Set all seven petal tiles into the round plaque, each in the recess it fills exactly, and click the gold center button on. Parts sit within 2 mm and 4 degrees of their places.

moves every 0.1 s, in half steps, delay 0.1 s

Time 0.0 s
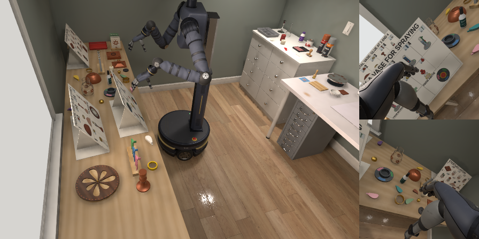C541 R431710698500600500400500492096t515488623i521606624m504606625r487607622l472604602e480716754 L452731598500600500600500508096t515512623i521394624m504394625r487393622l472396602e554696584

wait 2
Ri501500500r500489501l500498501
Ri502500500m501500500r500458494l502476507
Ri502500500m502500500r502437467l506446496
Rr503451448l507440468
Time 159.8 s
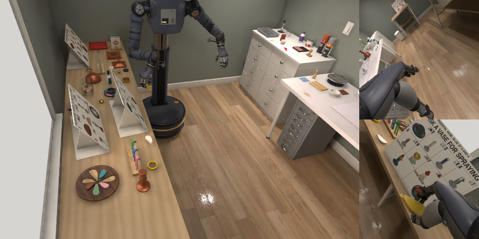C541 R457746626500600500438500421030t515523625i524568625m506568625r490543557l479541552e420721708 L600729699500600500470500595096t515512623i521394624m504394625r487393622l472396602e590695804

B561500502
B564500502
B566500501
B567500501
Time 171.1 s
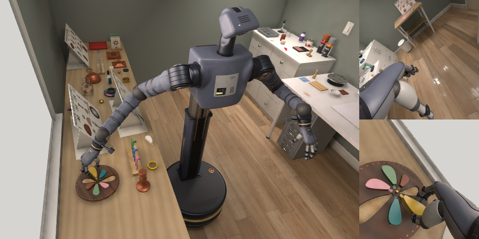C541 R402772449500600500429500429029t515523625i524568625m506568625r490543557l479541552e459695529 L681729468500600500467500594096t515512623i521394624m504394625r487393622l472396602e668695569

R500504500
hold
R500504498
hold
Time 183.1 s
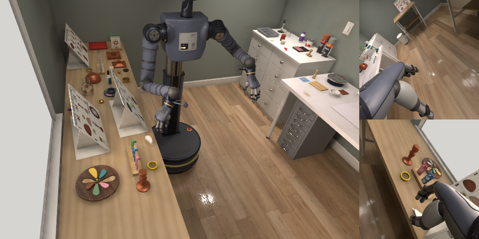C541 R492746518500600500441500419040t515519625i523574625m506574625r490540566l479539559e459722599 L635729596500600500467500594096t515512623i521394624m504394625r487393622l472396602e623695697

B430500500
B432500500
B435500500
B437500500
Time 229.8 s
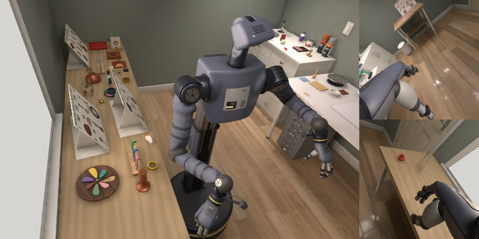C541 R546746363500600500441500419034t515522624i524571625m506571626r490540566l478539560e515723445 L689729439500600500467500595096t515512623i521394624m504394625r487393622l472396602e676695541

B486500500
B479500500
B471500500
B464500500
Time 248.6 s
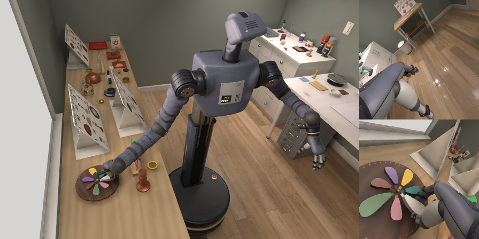C541 R428772441499600501444499583029t516525624i524569625m506569625r490542557l478541552e490721485 L684729451500600500467500595096t515512623i521394624m504394625r487393622l472396602e672695553

hold
R498502500498498500500
R498504500498496498500
hold
hold
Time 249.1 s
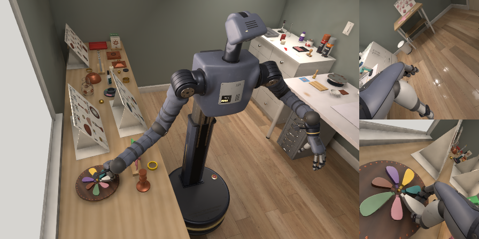C541 R427773441500600500443500582029t516525624i524569625m506569625r490542557l478541552e490721486 L684729451500600500467500595096t515512623i521394624m504394625r487393622l472396602e672695553

hold
hold
R498500502
Re495496507
R500500502
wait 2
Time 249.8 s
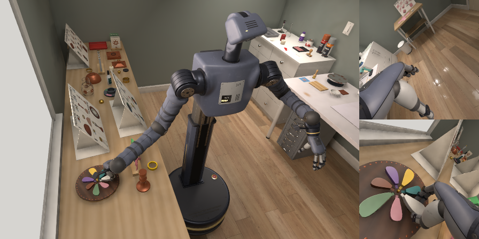C541 R427773442500600500443500582029t516525624i524569625m506569625r490542557l478541552e489720486 L684729451500600500467500595096t515512623i521394624m504394625r487393622l472396602e672694553

hold
R502500500
R502502500
R500504500
hold
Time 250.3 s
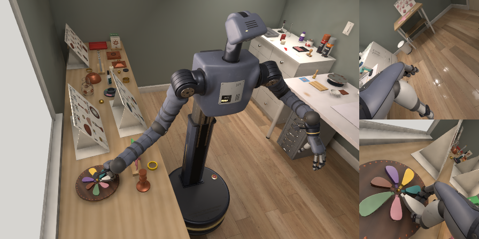C541 R427773441500600500443500582029t516525624i524569625m506569625r490542557l478541552e489720486 L684729451500600500467500595096t515512623i521394624m504394625r487393622l472396602e672694553

hold
hold
R500500500498500502500
R498500498
R498502500
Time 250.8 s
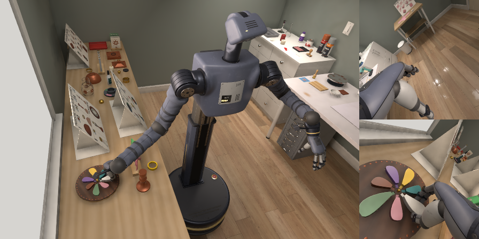C541 R427773441499600499443500582029t516525624i524569625m506569625r490542557l478541552e489720486 L684729451500600500467500595096t515512623i521394624m504394625r487393622l472396602e672694553

R500502500500500502500
hold
R500500500
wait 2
R500500500
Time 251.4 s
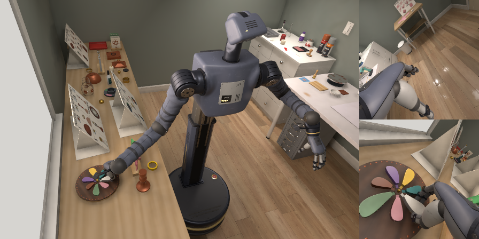C541 R427774441498600499443499582029t516525624i524569625m506569625r490542557l478541552e490720486 L684729451500600500467500595096t515512623i521394624m504394625r487393622l472396602e672694553

hold
R502502500
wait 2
Rt500503500i500498500m500498500
Rt499500500i500499500m500500501
Rt500498500i500502500m500502500
Rt500497500i500503500m500503500
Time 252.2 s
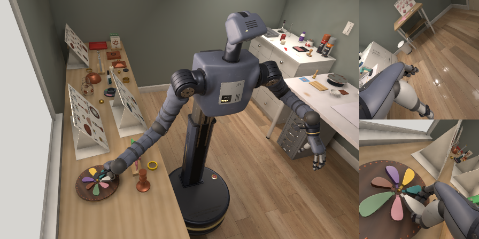C541 R427774441498600499443499582029t516524624i524569626m506569626r490542557l478541552e490720486 L684729451500600500467500595096t515512623i521394624m504394625r487393622l472396602e672694553

Ri500503500m500504500
Ri500502500
Rt500498500
Rt500497500m500502500
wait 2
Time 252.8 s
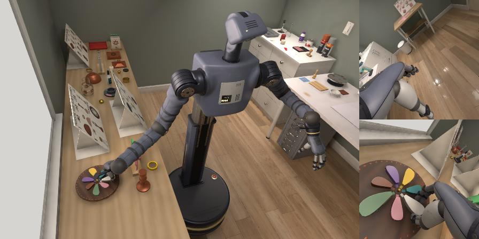C541 R427774441498600499443499582036t516522624i524572625m506572625r490542557l478541552e490720486 L684729451500600500467500595096t515512623i521394624m504394625r487393622l472396602e672694553

Rt500498500
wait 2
R498492500
R498480498
R498460492t500501500r500499502l500499502
R499446484r500499504l500500503
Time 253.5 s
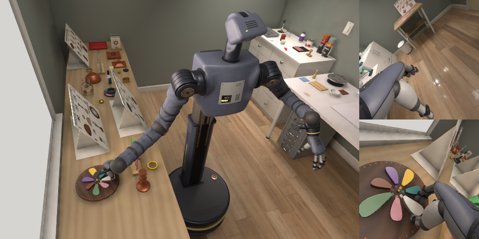C541 R427772441498600500443499582038t516520624i524573625m506573625r490542557l478541552e489720487 L684729451500600500467500595096t515512623i521394624m504394625r487393622l472396602e672694553

R500452459500490500500l500499503
R503464434500478498500
R502470418502474498500r500500502l501498503e469492459
R502472410502474500500r500500502
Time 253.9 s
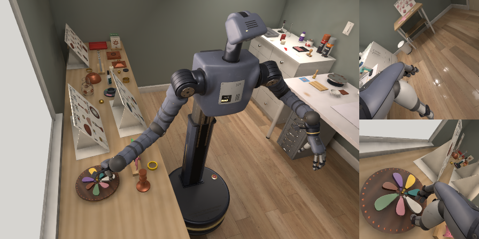C541 R427762433499600499436500577037t516521624i524573625m506573625r490541561l478540555e486720482 L684729451500600500467500595096t515512623i521394624m504394625r487393622l472396602e672694553

R510474410500474498500t499500500r500500502l501499503
R519476414500472498500r500500502
R529480431500468500500r500500502
R536486446500466500500l500500501e494496491
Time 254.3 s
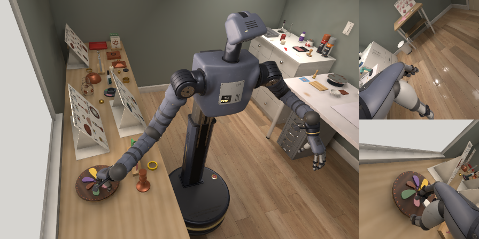C541 R430756413500600500422500563037t515521624i524573625m506573625r490541564l479539559e481718471 L684729451500600500467500595096t515512623i521394624m504394625r487393622l472396602e672695553

R540490457500466498500r500499501
R543492463500466498500r500499501
R550492467498466500500
R557492470498466500500
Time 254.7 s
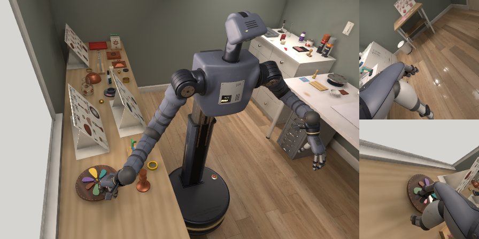C541 R437754404500600501410500543037t515521624i524573625m506573625r490540565l479539559e481717470 L684729451500600500467500595096t515512623i521394624m504394625r487393622l472396602e672694553

R560492473500466500500
R560492473500466500500e498500509
R562492473500466498500
R564492473500466498500
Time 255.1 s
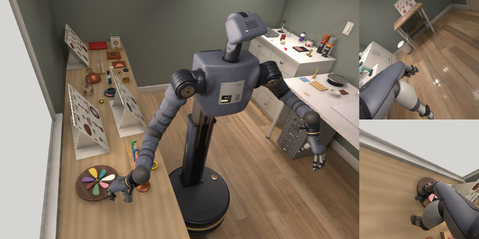C541 R451752397499600500401499515037t515521624i524573625m506573625r490540566l479539559e482718472 L684729451500600500467500595096t515512623i521394624m504394625r487393622l472396602e672695553

R572492473500466500500
R578490474500466500500
R585490474500468498500
R591492477500470498500e512504489
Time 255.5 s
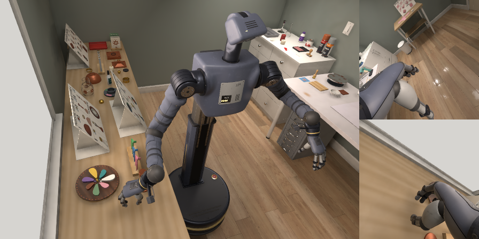C541 R467750391499600500401499489037t515521624i524573625m506573625r490540566l479539559e483719472 L684729451500600500467500595096t515512623i521394624m504394625r487393622l472396602e672695553

R594494481500470500500
R592494483500472500500
R593494485500472498500
R591496483500472498500
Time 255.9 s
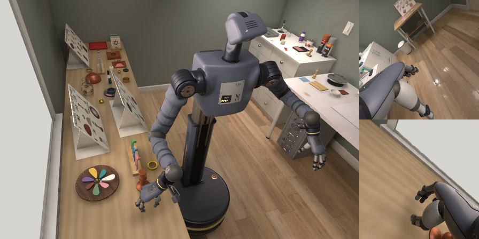C541 R488748386499600500406499467037t515521624i524573625m506573625r490540566l479539559e487720469 L684729451500600500467500595096t515512623i521394624m504394625r487393622l472396602e672694553

R589498484500472500500
R586498482500472500500e520502478
R589498484500472498500
R591500485500472498500
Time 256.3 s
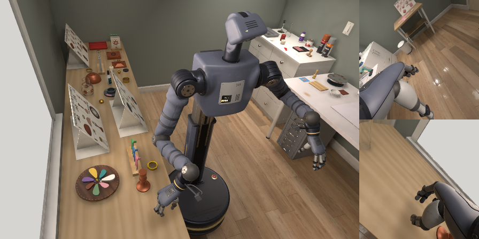C541 R507747383499600500415499448037t515521624i524573625m506573625r490540566l479539559e493721465 L684729451500600500467500595096t515512623i521394624m504394625r487393622l472396602e672694553

R591500483500472498500
R588498480500472500500
R582498481500474500500e527500470
R572498485500478500500
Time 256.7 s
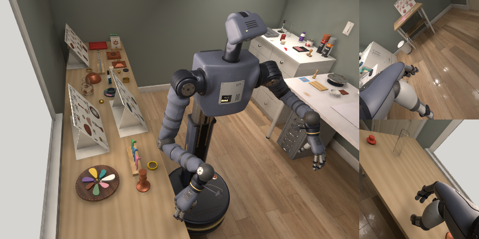C541 R527747379499600500428500430037t515521624i524573625m506573625r490540566l479539559e500722460 L684729451500600500467500595096t515512623i521394624m504394625r487393622l472396602e672694553

R561498488500482498500
R549496490500484498500
R531496494500488498500
R518498498
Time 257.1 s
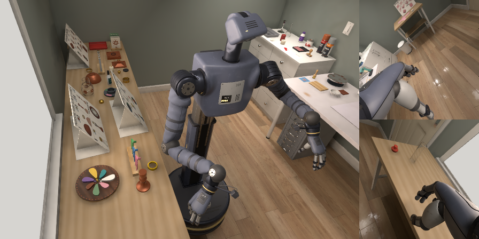C541 R541747376499600500439500421037t515521624i524573625m506573625r490540566l479539559e505722455 L684729451500600500467500595096t515512623i521394624m504394625r487393622l472396602e672694553

R508500498500498500500
R502500500
R500500500
hold
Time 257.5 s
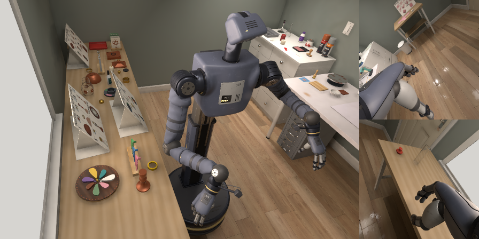C541 R544747376500600500441500419037t515521624i524573625m506573625r490540566l479539559e507721454 L684729451500600500467500595096t515512623i521394624m504394625r487393622l472396602e672694553

hold
B498500500
B494500500
B489500500
B485500500
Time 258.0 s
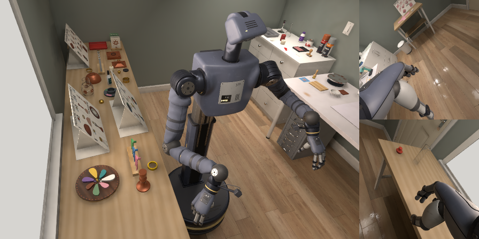C541 R543747377500600500441500419037t515521624i524573625m506573625r490540566l479539559e506721455 L684729452500600500467500595096t515512623i521394624m504394625r487393622l472396602e672694554

B481500500
B476500500
B472500500
B468500500
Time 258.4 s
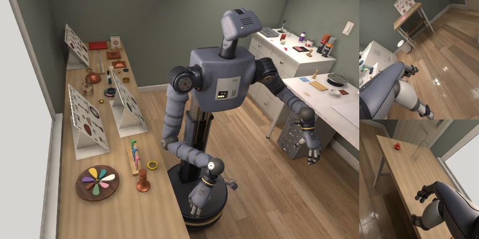C541 R540747386500600500441500419037t515521624i524573625m506573625r490540566l479539559e504721463 L681729461500600500467500595096t515512623i521394624m504394625r487393622l472396602e669694562

B464500500
B460500500
B457500500
B454500500
